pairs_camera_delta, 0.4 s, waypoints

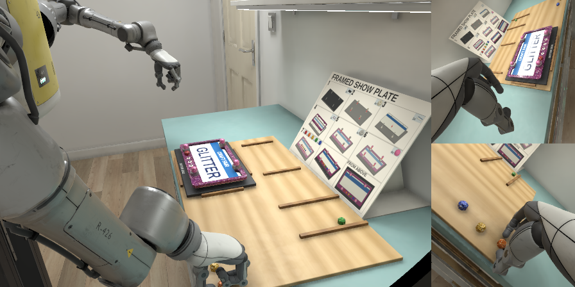R 13 267 621, 8 92 39, 92 -22 32, 14, tips 16 29 122, 18 72 123, 7 47 80, -11 44 71. L -176 -204 1253, 6 92 39, -84 -16 52, 18, tips 16 -27 122, 17 -75 124, 7 -47 80, -11 -43 72. Base. Camera 500, -7 -92 -39

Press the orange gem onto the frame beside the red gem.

R: position x=+0 y=+1 z=+1 rotation rx=+0.0 ry=-0.1 rz=+0.1 grip=-9 thumb thumb_x=+1 thumb_y=+7 thumb_z=+0 index index_x=+1 index_y=-5 index_z=+0 middle middle_x=+0 middle_y=+0 middle_z=-1 ring ring_x=+0 ring_y=+0 ring_z=+0 | L: position x=+1 y=+0 z=+0 grip=-1 thumb thumb_x=+0 thumb_y=+0 thumb_z=+0 index index_x=-1 index_y=+0 index_z=+0 middle middle_x=+0 middle_y=+0 middle_z=+1 ring ring_x=+0 ring_y=+0 ring_z=+0 | base forward=+0 left=+0 turn_left=+0.0
